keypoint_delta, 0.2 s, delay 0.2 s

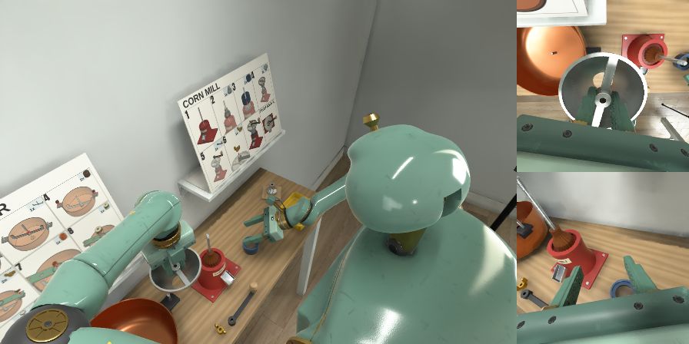R -32 828 639, -86 50 1, 1 0 100, 64. L -199 672 413, -1 100 0, 75 0 66, 22. Base. Camera 954, 0 66 75, 100 0 0

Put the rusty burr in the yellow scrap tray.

R478467471500500506500500494 L500499500484500485517501514 B500500500
